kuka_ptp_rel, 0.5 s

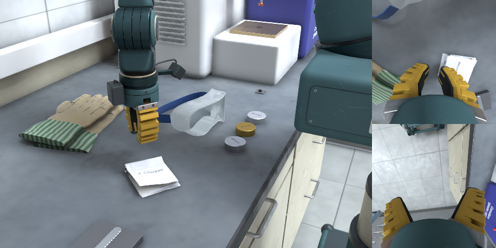R joints -34 50 -13 96 -11 45 33, 537 40 1043, 0 0 -100, 0 100 0, 87. L joints 82 42 -41 130 99 33 -60, -107 473 865, 0 -1 -100, -58 -81 0, 22. Torso joints 205. Camera -680 81 1229, 79 41 -45, 46 -89 -1

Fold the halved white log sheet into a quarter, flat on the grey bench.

R: PTP_REL {A1 0.02, A2 0.04, A3 0.01, A4 -0.07, A5 0.01, A6 0.03, A7 -0.01}
L: PTP_REL {A1 2.82, A2 2.85, A3 -2.86, A4 0.63, A5 2.13, A6 4.70, A7 -24.34}
L: GRIP(18.9)
